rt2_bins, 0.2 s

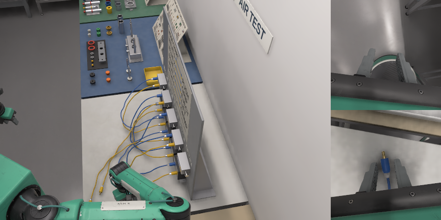R 353 -356 15, -20 -32 -92, -86 51 1, 31. L 394 347 163, 25 9 -96, 34 -94 1, 40. Base. Camera -94 -759 1355, 58 31 -76, 47 -88 0

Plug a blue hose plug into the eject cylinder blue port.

0 128 128 128 128 127 128 180 128 128 128 128 128 128 163 128 128 128
